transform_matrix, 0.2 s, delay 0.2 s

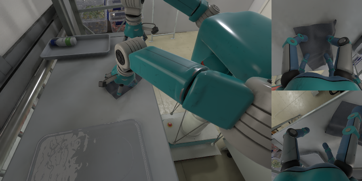R 470 -127 1001, -2 -15 -99, 95 31 -6, 54, tips 0 -34 123, 95 0 110, 0 34 123, -96 0 108. L 551 41 943, 23 -37 -90, 95 -14 29, 66, tips 0 40 123, 39 0 123, 0 -40 123, -40 0 123. Camera 523 410 1328, -6 -64 -77, -99 12 -2
right matrix: -0.312 0.950 -0.019 0.470 0.941 0.307 -0.146 -0.127 -0.133 -0.063 -0.989 1.001; gripper: 0.054; thumb: 0.000 -0.034 0.123; index: 0.095 0.000 0.110; middle: 0.000 0.034 0.123; ring: -0.096 0.000 0.108
left matrix: 0.231 0.946 0.226 0.551 0.921 -0.137 -0.365 0.041 -0.315 0.292 -0.903 0.943; gripper: 0.066; thumb: 0.000 0.040 0.123; index: 0.039 0.000 0.123; middle: 0.000 -0.040 0.123; ring: -0.040 0.000 0.123

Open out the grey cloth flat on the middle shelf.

right matrix: -0.571 0.821 -0.001 0.477 0.819 0.569 -0.070 -0.116 -0.057 -0.041 -0.998 1.001; index: 0.097 0.000 0.108; middle: 0.000 0.033 0.123; ring: -0.096 0.000 0.109
left matrix: 0.231 0.947 0.225 0.552 0.920 -0.137 -0.367 0.041 -0.317 0.292 -0.902 0.942; thumb: 0.000 0.040 0.124; index: 0.042 0.000 0.123
